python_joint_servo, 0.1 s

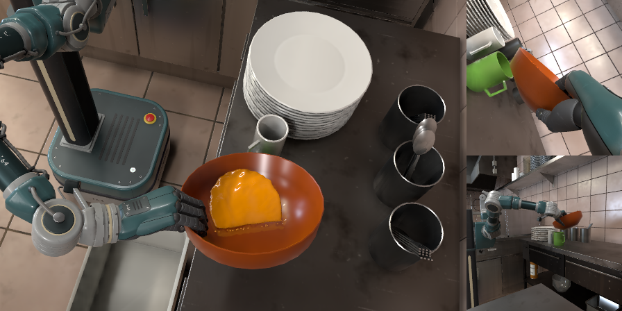R joints 21 128 -44 82 26 56 60, 445 -551 661, 69 0 -73, 54 67 51, 0, tips 16 45 123, 20 57 124, 5 57 124, -12 57 121, -27 63 109. Torso joints 555. Camera 505 -822 1485, -2 45 -89, 98 20 8
arm.servo_j([0.362, 2.239, -0.767, 1.432, 0.447, 0.977, 1.044])
arm.gripper.move(0.000)
arm.move_thumb(0.016, 0.045, 0.123)
arm.move_index(0.020, 0.057, 0.124)
arm.move_middle(0.005, 0.057, 0.124)
arm.move_ring(-0.012, 0.057, 0.121)
arm.move_little(-0.027, 0.063, 0.109)
torso.move(0.555)

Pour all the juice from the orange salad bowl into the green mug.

arm.servo_j([0.316, 2.224, -0.689, 1.464, 0.462, 0.816, 1.027])
arm.move_thumb(0.016, 0.081, 0.100)
arm.move_index(0.020, 0.042, 0.118)
arm.move_middle(0.005, 0.051, 0.121)
arm.move_ring(-0.012, 0.054, 0.120)
arm.move_little(-0.027, 0.062, 0.109)
